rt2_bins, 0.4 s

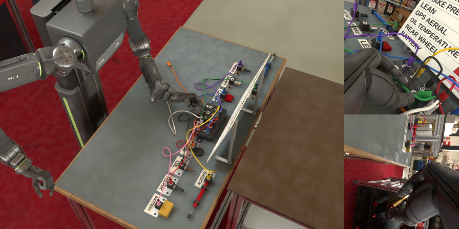R 156 -555 120, 44 -55 -71, 78 62 0, 12, tips 13 22 105, 13 57 105, 6 36 62, -8 34 56, -18 33 50. L 477 103 62, 83 -35 -43, -35 -93 8, 9, tips 12 -24 105, 13 -54 105, 6 -37 63, -8 -34 56, -18 -33 50. Base. Camera 900 -897 1381, -31 55 -78, 89 46 -3

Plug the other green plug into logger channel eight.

0 128 128 128 128 128 128 215 128 128 128 128 128 128 128 128 128 128 128 128 128 128 128 126 128 131 128 128 128 225 128 128 128 128 128 128 128 128 128 128 128 128 128 128 128 128 128 128
